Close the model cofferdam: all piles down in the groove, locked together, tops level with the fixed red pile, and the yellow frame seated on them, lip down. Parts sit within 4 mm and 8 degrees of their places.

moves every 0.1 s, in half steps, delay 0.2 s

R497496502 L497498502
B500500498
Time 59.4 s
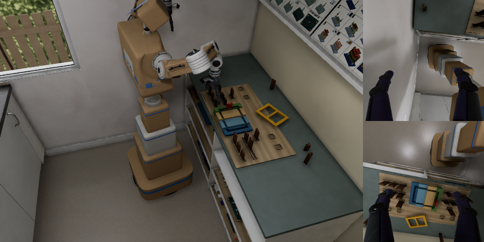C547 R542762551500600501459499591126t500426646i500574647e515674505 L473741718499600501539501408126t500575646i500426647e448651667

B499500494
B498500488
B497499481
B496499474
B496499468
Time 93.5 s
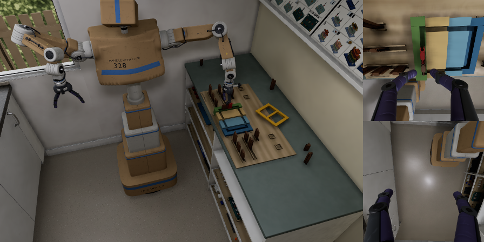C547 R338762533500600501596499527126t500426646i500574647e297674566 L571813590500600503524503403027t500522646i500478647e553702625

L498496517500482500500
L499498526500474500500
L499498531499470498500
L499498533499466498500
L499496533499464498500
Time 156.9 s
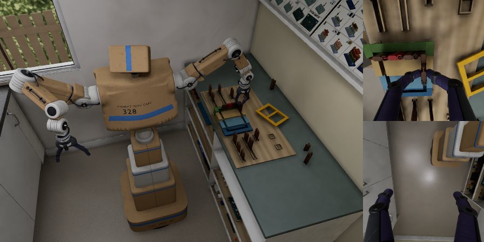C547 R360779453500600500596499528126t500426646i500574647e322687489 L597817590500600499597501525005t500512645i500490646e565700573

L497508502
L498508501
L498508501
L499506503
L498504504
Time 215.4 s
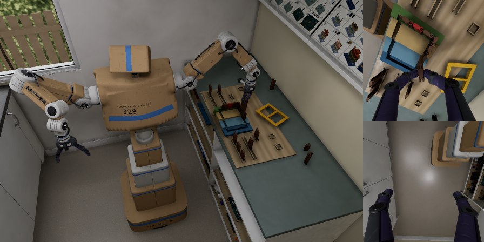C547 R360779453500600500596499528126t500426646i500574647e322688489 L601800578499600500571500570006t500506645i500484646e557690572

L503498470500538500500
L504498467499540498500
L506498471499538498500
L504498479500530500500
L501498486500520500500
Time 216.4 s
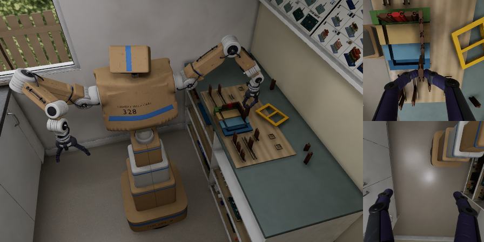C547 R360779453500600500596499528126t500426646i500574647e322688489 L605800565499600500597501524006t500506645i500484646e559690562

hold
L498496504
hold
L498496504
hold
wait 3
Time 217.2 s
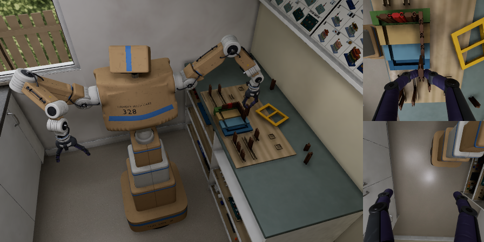C547 R360779453500600500596499528126t500426646i500574647e322688489 L605800566499600500597501524006t500506645i500484646e559690562

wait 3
L499498498501502497500
L501498497501504495500
L502496496
L502496496
L501496497
hold
hold
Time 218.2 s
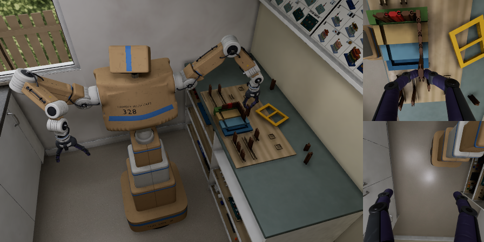C547 R360779453500600501596499528126t500426646i500574647e322688489 L605800565502600501597498523006t500506645i500484646e559689562

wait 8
L498498501499502498500
hold
L498500501
hold
L497500502
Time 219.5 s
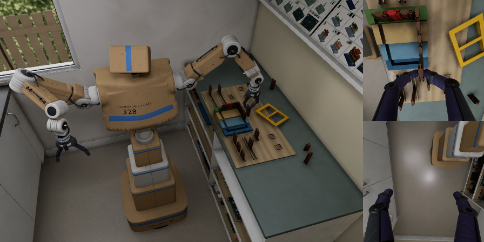C547 R360779453500600500596499528126t500426646i500574647e322688489 L606800564502600500598498522006t500506645i500484646e559689562

L497502502
L497504502
L498504501
L498504501
L498506501
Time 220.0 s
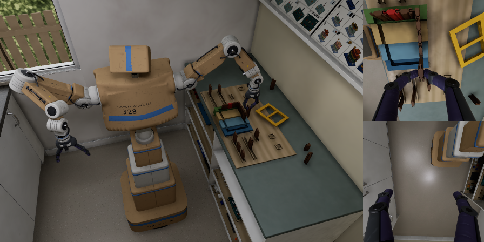C547 R360779453500600500596499528126t500426646i500574647e322688489 L606802564502600500598498522006t500506645i500484646e560690562

L498508501
L497508502
L498508504
L498508504
L498508501
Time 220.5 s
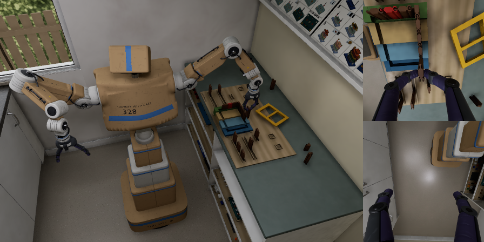C547 R360779453500600500596499528126t500426646i500574647e322688489 L606804564502600500598498522006t500506645i500484646e561692562

L498508501502500499500
L497508502
L497508502
L498508501
L498508501
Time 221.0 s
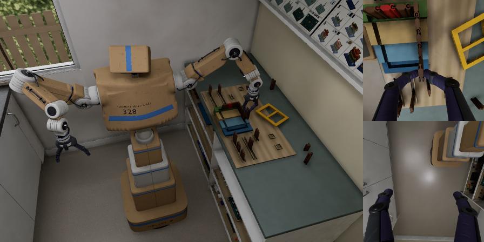C547 R360779453500600500596499528126t500426646i500574647e322688489 L606807564502600501598497522006t500506645i500484646e563694562

L496508500
L496508500
L498508501
L498508501
L497508502
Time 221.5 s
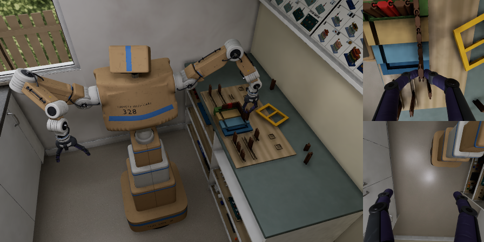C547 R360779453500600500596499528126t500426646i500574647e322688489 L606811564502600501598497522006t500506645i500484646e564696562

L497508502
L498508501
L498508501
L498508501
L499508503
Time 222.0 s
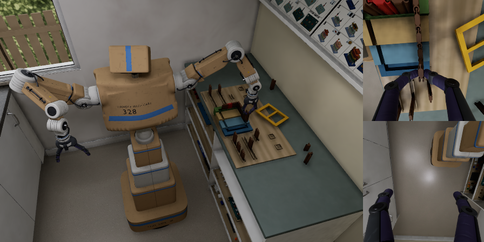C547 R360779453500600500596499528126t500426646i500574647e322688489 L606814564502600501598497522006t500506645i500484646e566698562

L499508503
L497508502
L497508502
L497508502
L497508502
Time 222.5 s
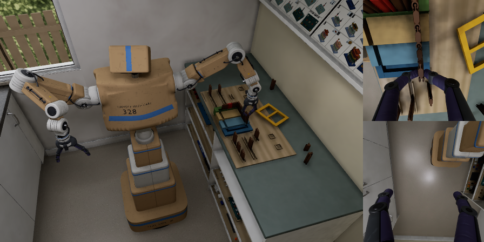C547 R360779453500600500596499528126t500426646i500574647e322688489 L606817564502600501598497522006t500506645i500484646e567700563

L497508502
L498508501
L498506501
L498504501
L498502501
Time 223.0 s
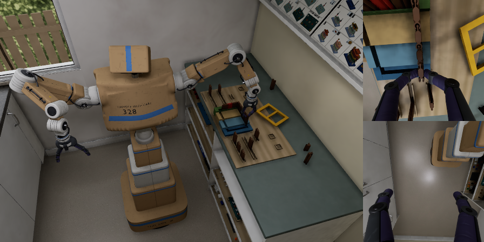C547 R360779453500600500596499528126t500426646i500574647e322688489 L606820564502600501598497522006t500506645i500484646e568702563

hold
L498498501
L498500501
hold
L497500502
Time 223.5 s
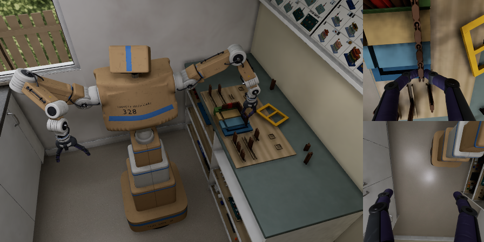C547 R360779453500600500596499528126t500426646i500574647e322688489 L606821564502600501598497522006t500506645i500484646e568703563

L498496501
L498496501
hold
hold
hold
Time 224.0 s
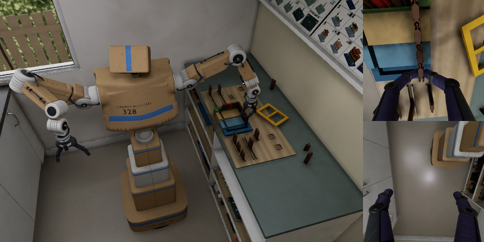C547 R360779453500600501596499528126t500426646i500574647e322688489 L606821564502600501598497522005t500506645i500484646e569703563

hold
Lt500491496i500516494
Lt500501500i500501500
Lt500502500i500498500
Lt500504500i500496500
Lt500512500i500492500
Lt500514500i500491500
Lt500510500i500497500
Li500502500
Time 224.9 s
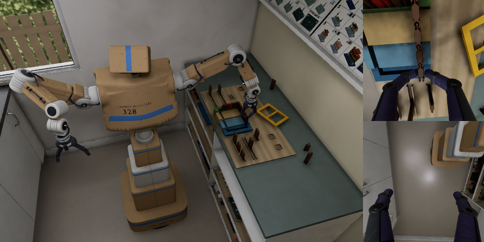C547 R360779453500600500596499528126t500426646i500574647e322688489 L606821564502600501598497522016t500512645i500480646e569703563

hold
hold
L498494501
L497486502
L497478502
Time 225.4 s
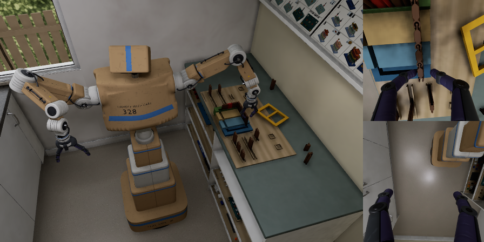C547 R360779453500600500596499528126t500426646i500574647e322688489 L606821564502600501598497522028t500522645i500478646e569703563

L498470501
L498464501
L497462502
L497470502
hold
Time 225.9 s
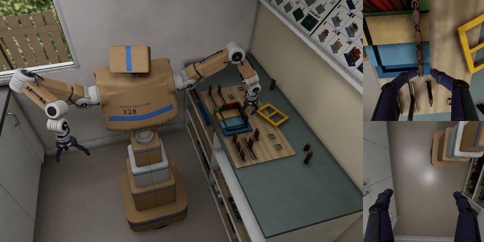C547 R360779453500600500596499528126t500426646i500574647e322688489 L606816564503600501598497522027t500522645i500478646e566699563

hold
hold
hold
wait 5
B497503500
B490507500
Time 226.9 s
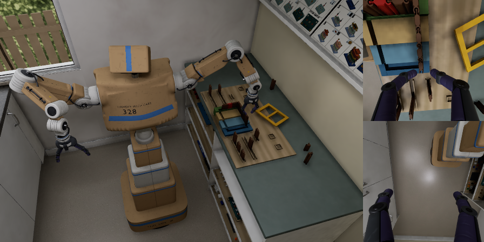C547 R360779453500600500596499528126t500426646i500574647e322688489 L606812564502600501598497522027t500522645i500478646e565697563

L500498504 B482513500
L501498509498500501500 B475518500
B469523499
B464527499
B459531500
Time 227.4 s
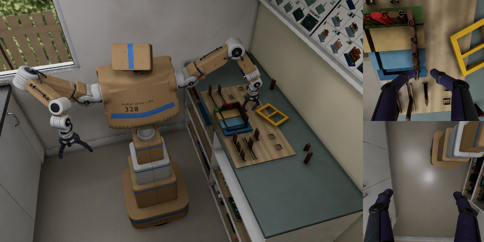C547 R363779463501600500596499528126t500426646i500574647e327688502 L609812574502600501598498522027t500522645i500478646e569697575

B455533500
B453534499
B453535499
B454535500
B456533500
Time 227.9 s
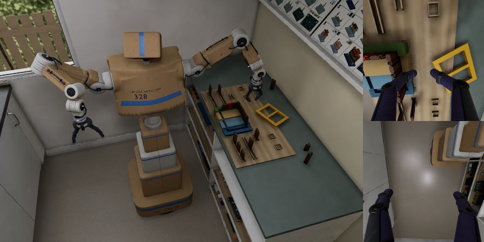C547 R374779490500600500596499527126t500426646i500574647e337688529 L620812601502600501598498521027t500522645i500478646e580697602

B459530499
B464526499
B470522500
B477518500
B483513500
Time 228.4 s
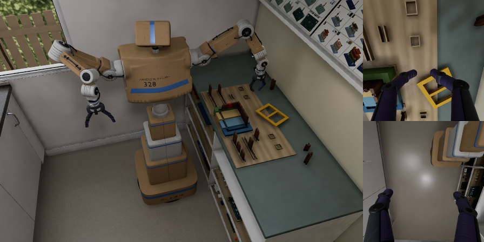C547 R383779514500600500596500527126t500426646i500574647e345688549 L629813623502600501598498521027t500522645i500478646e588697622

B491507500
hold
hold
hold
hold
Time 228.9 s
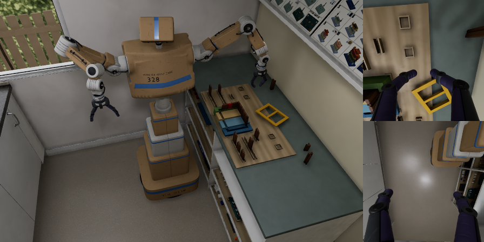C547 R387779522500600500596499527126t500426646i500574647e349688558 L633812632502600501598498521027t500522645i500478646e592697631

hold
L499498503
hold
hold
hold
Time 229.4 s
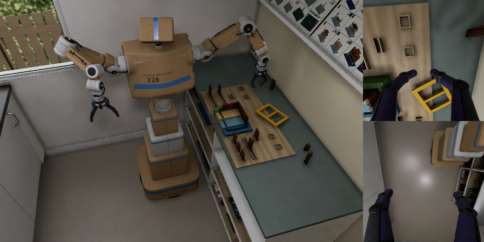C547 R387779522500600500596500527126t500426646i500574647e349688558 L633812632502600501598498521027t500522645i500478646e592697631

hold
L503498510499492498500t500508500i500492500
L510498517497482499500t500509500i500491500
L516496523496474498500
L521496527496468498500
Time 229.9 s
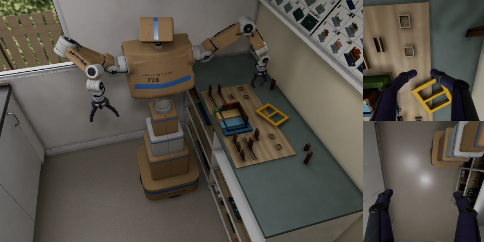C547 R387779522500600501596499527126t500426646i500574647e349688558 L633812632502600501597498523030t500524645i500477646e592697631

L523496531495464496500i500498500
L525496531495462496500
L524496532495464496500
L524496532497464495500
L523496531498464497500
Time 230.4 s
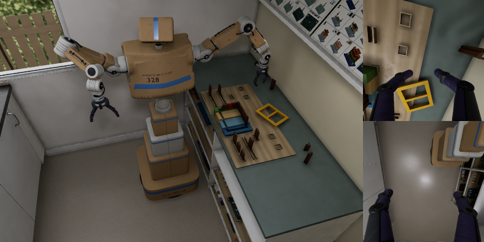C547 R387779522501600501596499527126t500426646i500574647e349688558 L639812639505600498586497551045t500531645i500469646e592700637

L523496531496464498500
L525496531495464496500
L524496532495464496500
L523496531495464496500
L525496531497464495500
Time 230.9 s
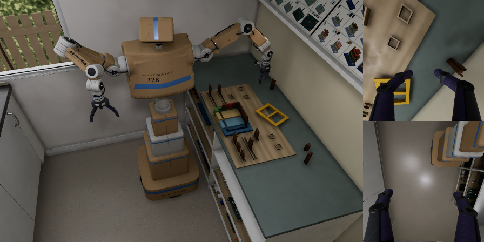C547 R387779522501600501596499527126t500426646i500574647e349688558 L646812648509600496565497576045t500531645i500469646e593704643

L524496530497464495500
L524498530497464495500
L526500529497464495500
L529504525497464495500
L529506522497464495500
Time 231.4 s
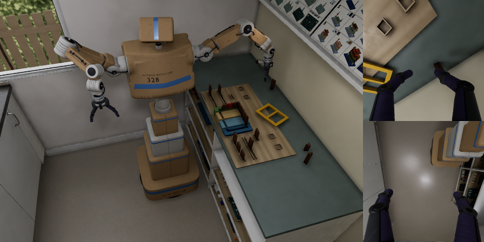C547 R387779522500600501596499527126t500426646i500574647e349688558 L653812656513599497536498593045t500531645i500469646e594709647

L529508518499464494500
L531512517499464494500
L531514514499466494500
L527512510500472496500
L518506508500480496500
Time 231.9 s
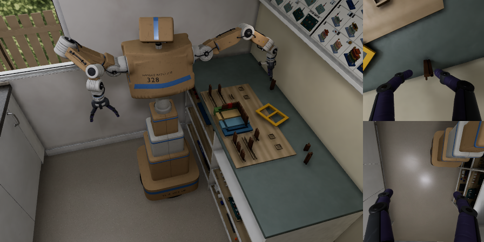C547 R387779522501600501596499527126t500426646i500574647e349688558 L661815661518598499504500600045t500531645i500469646e596718649

L509502507501490497500
hold
hold
hold
hold
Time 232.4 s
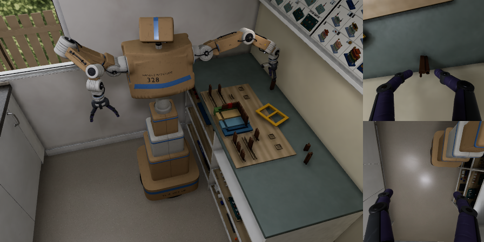C547 R387779522500600500596499527126t500426646i500574647e349688558 L666817663520598502488500599045t500531645i500469646e598724647

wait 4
L501498502500504500500
L505502501500508500500
L509506504500512500500
L512510505499514498500
L510514506499512498500
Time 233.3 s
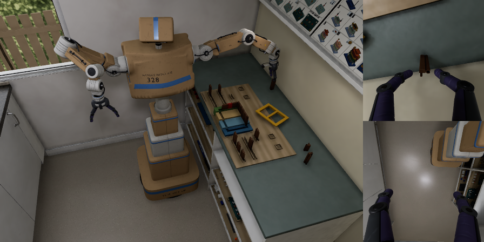C547 R387779522500600500596499527126t500426646i500574647e349688558 L667818663520598501492500600045t500531645i500469646e599725647

L506516503500508500500
L501516502
L499516503501502497500
L498514501
L497508502
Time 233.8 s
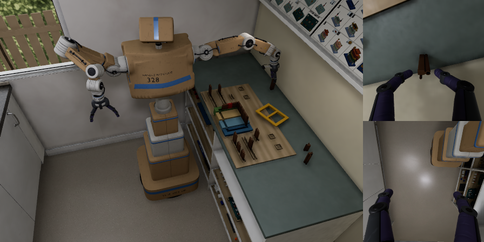C547 R387779522500600500596499527126t500426646i500574647e349688558 L669823664520598500500500600045t500531645i500469646e600732646

L497502502500500500500
hold
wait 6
Lt500496500i500504500
hold
Li500505500
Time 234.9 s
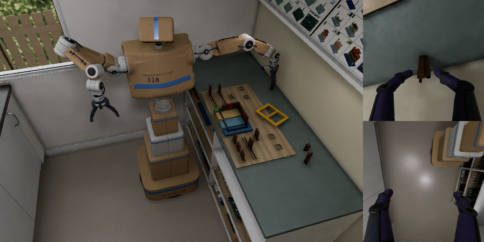C547 R387779522500600500596499527126t500426646i500574647e349688558 L669825664521598500500500600045t500531645i500469646e600734646

L497496499t500496500i500505500
Li500504500
Lt500497500i500504500
Lt500496500i500504500
Li500504500
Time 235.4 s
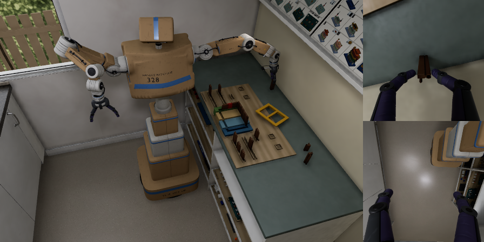C547 R387779522500600500596499527126t500426646i500574647e349688558 L669825664521598500500500600032t500525645i500476646e600734646

Lt500497500i500504500
Lt500497500i500504500
Li500505499
Lt500491497i500515495
Lt500484493i500524489
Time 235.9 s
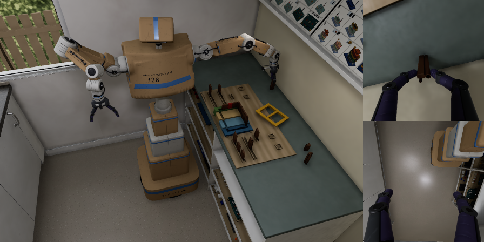C547 R387779522500600500596499527126t500426646i500574647e349688558 L669825664521598500500500600025t500521646i500480647e600734646

Lt500482492i500527487
Lt500481492i500527487
Lt500482493i500527488
Lt500487495i500520492
Lt500491498i500513496
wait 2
Li500514495
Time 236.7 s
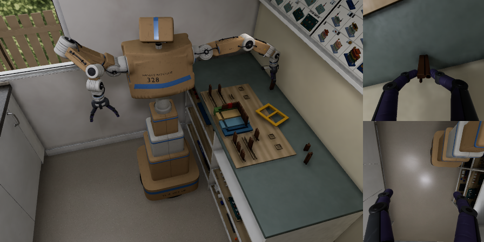C547 R387779522500600500596499527126t500426646i500574647e349688558 L669825664521598500500500600022t500520645i500481646e600734646

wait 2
L497476502
L495452503500498500500
L485430506500492500500
L474422511500484500500
L463432512500474500500t500490496i500516494
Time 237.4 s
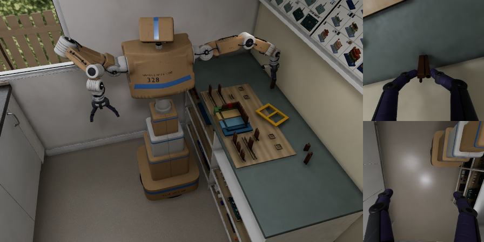C547 R387779522500600500596500527126t500426646i500574647e349688558 L669821664521598500500500600022t500520646i500481646e599730647

L455450517498468501500t500487495i500519493
L453464518498466501500t500485494i500522491
L453470518498464501500t500487495i500520492
L453472518498464501500t500486494i500522491e474456511
L453472518498466501500t500484493i500525489
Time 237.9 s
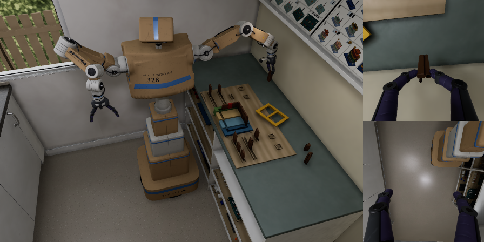C547 R387779522500600500596500527126t500426646i500574647e349688558 L660806667521598505477500597022t500520646i500481646e593712651

L452472521501466502500t500482492i500528487
L454476520501466502500t500480491i500530485
L455480522500466500500t500482493i500528487
L455482522498466501500t500488496i500520492
L454484525498466501500t500492497i500514495
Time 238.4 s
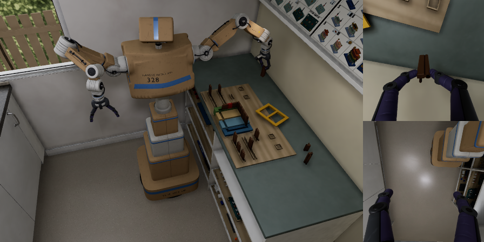C547 R387779522500600500596499527126t500426646i500574647e349688558 L648799672518598511447500585021t500519645i500481646e586701655

L455486526500464500500
L458490527500464500500
L461492528500466500500
L459494529501466502500
L459494529501466502500
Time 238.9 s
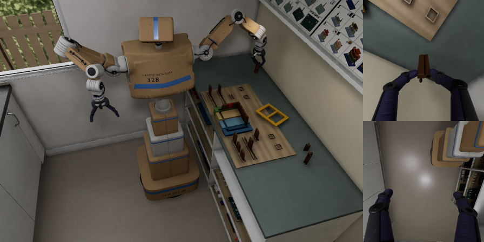C547 R387779522500600500596499527126t500426646i500574647e349687558 L636796678515598516423501564022t500520646i500481646e579697659

L458496527498466501500
L459496529500464500500
L459496529500464500500
L459494529500466500500
L460496526500466500500
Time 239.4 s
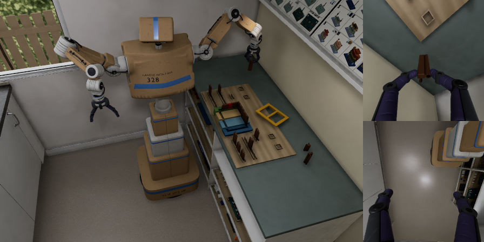C547 R387779522500600500596499527126t500426646i500574647e349687558 L624796686508598520406501533022t500520646i500481646e573695664

L459496529500466500500
L461496528500466500500
L459494529500466500500
L459496529501466502500
L461496528501466502500
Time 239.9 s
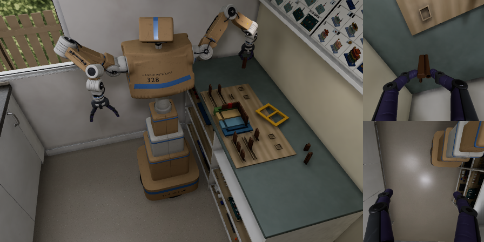C547 R387779522500600500596499527126t500426646i500574647e349687558 L615796692502598521400501506022t500520646i500481646e569695668

L469496523500472500500e489498504
L480496514500482500500
L488496507
hold
L498498501500500500500
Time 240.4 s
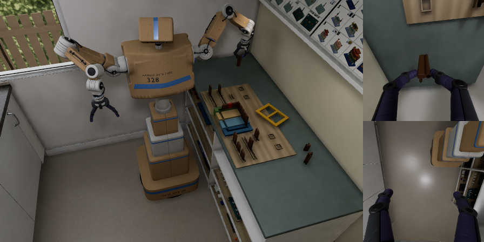C547 R386779522501600500596499527126t500426646i500574647e349688558 L606795698496598521402501479022t500520646i500481646e565695670

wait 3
L499496498
hold
L499498498
hold
hold
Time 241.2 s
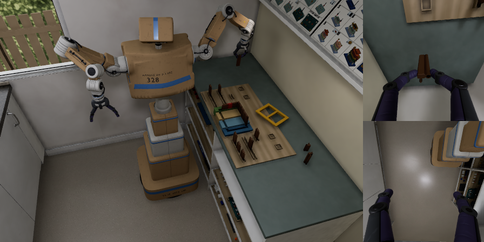C547 R386779522500600500596499527126t500426646i500574647e349688558 L606795698496598522402501479022t500520646i500481646e565695670

hold
B501500500
B504499500
B509497500
B515496500
B521495500
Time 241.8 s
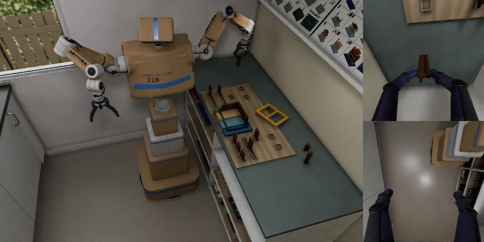C547 R387779521500600500596499527126t500426646i500574647e349688556 L606795698496598521402501478022t500520646i500481646e565695668

B525493500
B529492500
B534491500
B538490500
B543489500
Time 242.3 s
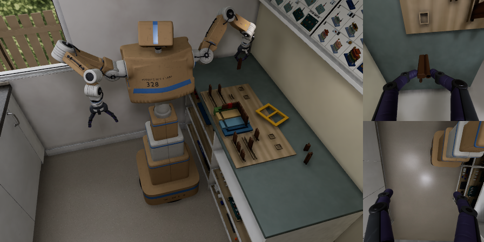C547 R387779510500600500596499527126t500426646i500574647e349688545 L606795686496598521402501479022t500520646i500481646e565695658

B545488500
B548487500
B552486500
B554486500
B555485499
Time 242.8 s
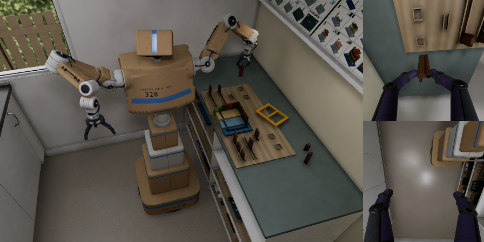C547 R387779486501600500596499527126t500426646i500574647e349688522 L606795663496598521402501478022t500520646i500481646e565695634

B556485499
B558485500
B559484500
B557485500
B557485500
